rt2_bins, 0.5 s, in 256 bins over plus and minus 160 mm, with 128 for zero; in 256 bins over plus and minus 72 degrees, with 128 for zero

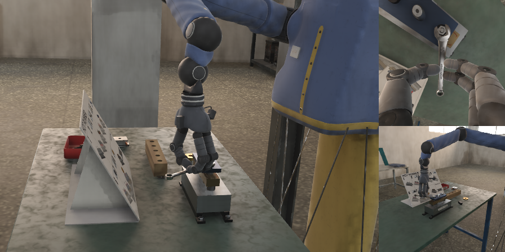R 705 305 139, -2 5 -100, -32 94 6, 5, tips 0 -15 159, 15 13 161, -15 13 161. Base. Camera 1184 1356 604, -39 -88 -29, -92 39 5

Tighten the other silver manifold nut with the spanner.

0 130 126 128 128 127 123 255 128 128 128 128 128 128 128 128 128 128 128 128
